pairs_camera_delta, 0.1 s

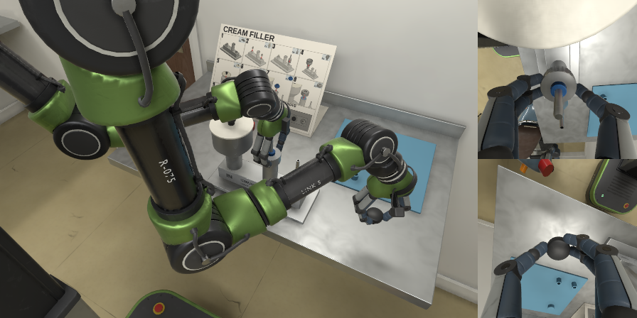R 312 128 742, 4 70 71, -100 -1 7, 25, tips 0 -22 145, 12 17 145, -12 23 146. L 84 -11 847, 4 71 71, 64 -56 53, 44, tips 0 33 145, 12 -29 147, -12 -27 146. Base. Camera 754, -4 -70 -71

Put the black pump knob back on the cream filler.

R: position x=+0 y=+0 z=+0 grip=-15 thumb thumb_x=+0 thumb_y=+16 thumb_z=-5 index index_x=+0 index_y=-6 index_z=-2 middle middle_x=+0 middle_y=-20 middle_z=-8 | L: position x=-1 y=-12 z=-12 rotation rx=+0.0 ry=-0.4 rz=-0.4 grip=+2 thumb thumb_x=+0 thumb_y=+2 thumb_z=+0 index index_x=+0 index_y=-2 index_z=+0 middle middle_x=+0 middle_y=-2 middle_z=+0 | base forward=+0 left=+0 turn_left=+0.0
